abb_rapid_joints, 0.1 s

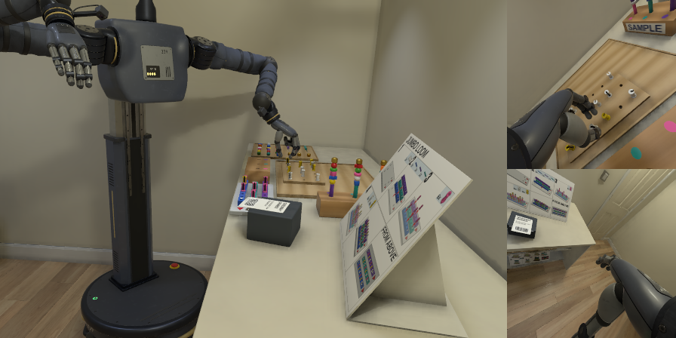R joints 67 97 -48 130 78 -77 46, 414 -400 352, 0 0 -100, 98 -18 0, 96, tips 15 -30 113, 21 123 113, 4 124 114, -13 124 110, -29 118 91. L joints 58 79 -93 128 23 -71 102, 413 373 84, 0 1 -100, -84 -55 -1, 23, tips 15 -28 125, 24 -66 125, 7 -66 125, -10 -40 66, -21 -39 60. Torso joints 750. Base. Camera 1311 -761 410, -66 70 -26, 72 69 4
T_ROB_R: MoveAbsJ [67.3,96.7,-48.2,129.6,78.3,-76.8,45.7], vmax, fine, tool0;
T_ROB_R: g_MoveTo 96.0;
T_ROB_R: Set_thumb [14.9,-29.9,112.7];
T_ROB_R: Set_index [21.3,122.9,113.3];
T_ROB_R: Set_middle [4.2,124.0,114.4];
T_ROB_R: Set_ring [-12.6,124.1,110.0];
T_ROB_R: Set_little [-28.9,118.4,91.1];
T_ROB_L: MoveAbsJ [58.1,79.4,-93.0,127.9,22.8,-71.0,102.0], vmax, fine, tool0;
T_ROB_L: g_MoveTo 23.1;
T_ROB_L: Set_thumb [14.8,-27.8,124.6];
T_ROB_L: Set_index [23.8,-66.1,125.1];
T_ROB_L: Set_middle [6.6,-65.7,125.4];
T_ROB_L: Set_ring [-10.1,-40.3,66.1];
T_ROB_L: Set_little [-21.0,-39.1,59.6];
Set_torso [749.7];
Set_base [0.0,0.0,0.0];

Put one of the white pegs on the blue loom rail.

T_ROB_R: MoveAbsJ [67.3,96.6,-48.2,129.4,78.1,-76.8,45.6], vmax, fine, tool0;
T_ROB_R: Set_thumb [14.8,-30.2,112.5];
T_ROB_R: Set_index [21.3,123.4,112.8];
T_ROB_R: Set_middle [4.3,123.5,114.2];
T_ROB_R: Set_ring [-12.5,123.9,110.5];
T_ROB_R: Set_little [-29.2,119.6,89.8];
T_ROB_L: MoveAbsJ [55.9,82.7,-93.8,125.1,20.8,-63.3,100.9], vmax, fine, tool0;
T_ROB_L: g_MoveTo 23.2;
T_ROB_L: Set_thumb [15.0,-27.9,124.6];
T_ROB_L: Set_index [23.7,-66.2,125.1];
T_ROB_L: Set_middle [6.6,-65.8,125.3];
T_ROB_L: Set_ring [-10.2,-40.4,65.6];
T_ROB_L: Set_little [-21.4,-39.1,58.9];
